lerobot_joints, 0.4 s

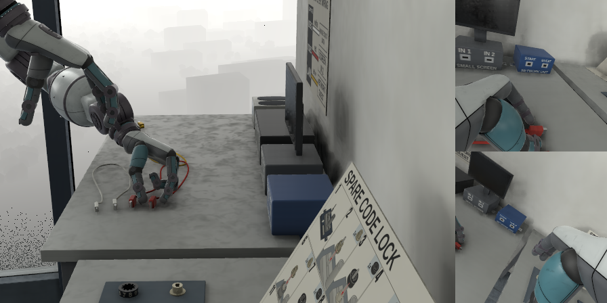R joints 19 80 -16 121 57 -61 39, 563 -450 270, 0 0 -100, 100 0 0, 119, tips 21 -14 152, 30 130 154, 6 130 155. L joints 45 18 -66 83 26 -32 78, 679 -195 20, -3 -70 -71, -100 4 0, 12, tips 21 -36 154, 23 -81 155, 8 -55 93. Torso joints 566. Base. Camera 809 -1551 556, 2 95 -31, 100 -3 -1
{"right_j1.pos": 18.7, "right_j2.pos": 79.9, "right_j3.pos": -16.4, "right_j4.pos": 120.6, "right_j5.pos": 56.9, "right_j6.pos": -60.5, "right_j7.pos": 38.7, "right_grip.pos": 100, "right_thumb_x.pos": 21.3, "right_thumb_y.pos": -13.5, "right_thumb_z.pos": 151.9, "right_index_x.pos": 29.9, "right_index_y.pos": 129.6, "right_index_z.pos": 153.6, "right_middle_x.pos": 5.8, "right_middle_y.pos": 130.3, "right_middle_z.pos": 154.5, "left_j1.pos": 45.4, "left_j2.pos": 18.1, "left_j3.pos": -66.2, "left_j4.pos": 82.8, "left_j5.pos": 25.8, "left_j6.pos": -32.1, "left_j7.pos": 78.2, "left_grip.pos": 10, "left_thumb_x.pos": 21.4, "left_thumb_y.pos": -35.6, "left_thumb_z.pos": 153.5, "left_index_x.pos": 23.0, "left_index_y.pos": -80.6, "left_index_z.pos": 154.9, "left_middle_x.pos": 8.5, "left_middle_y.pos": -54.6, "left_middle_z.pos": 93.3, "t1.pos": 566.0, "forward.pos": 0.0, "left.pos": 0.0, "turn_left.pos": 0.0}

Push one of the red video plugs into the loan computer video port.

{"right_j1.pos": 18.7, "right_j2.pos": 79.9, "right_j3.pos": -16.4, "right_j4.pos": 120.5, "right_j5.pos": 57.0, "right_j6.pos": -60.5, "right_j7.pos": 38.6, "right_grip.pos": 100, "right_thumb_x.pos": 21.3, "right_thumb_y.pos": -13.4, "right_thumb_z.pos": 152.0, "right_index_x.pos": 30.0, "right_index_y.pos": 129.5, "right_index_z.pos": 153.6, "right_middle_x.pos": 5.7, "right_middle_y.pos": 130.2, "right_middle_z.pos": 154.5, "left_j1.pos": 45.1, "left_j2.pos": 17.7, "left_j3.pos": -66.0, "left_j4.pos": 82.3, "left_j5.pos": 25.2, "left_j6.pos": -31.9, "left_j7.pos": 78.3, "left_grip.pos": 10, "left_thumb_x.pos": 21.0, "left_thumb_y.pos": -37.1, "left_thumb_z.pos": 153.4, "left_index_x.pos": 22.8, "left_index_y.pos": -79.2, "left_index_z.pos": 154.9, "left_middle_x.pos": 8.4, "left_middle_y.pos": -54.0, "left_middle_z.pos": 93.2, "t1.pos": 566.1, "forward.pos": -0.1, "left.pos": 0.1, "turn_left.pos": 0.0}
